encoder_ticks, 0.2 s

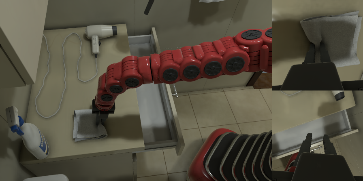R joints 18 27 -28 10 -11 -35 10, 711 58 415, 29 11 -95, 36 -93 0, 26. L joints -8 22 23 1 16 -22 96, 633 478 151, 16 16 -97, 69 69 23, 10. Torso joints 746. Camera 249 731 992, 35 -45 -82, -79 -61 0
2253,2361,1735,2158,1922,1646,2162,26,1961,2300,2313,2065,2229,1796,3138,10,746

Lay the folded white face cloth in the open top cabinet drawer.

2251,2361,1736,2157,1923,1646,2163,26,1984,2275,2302,2101,2262,1770,3173,0,746
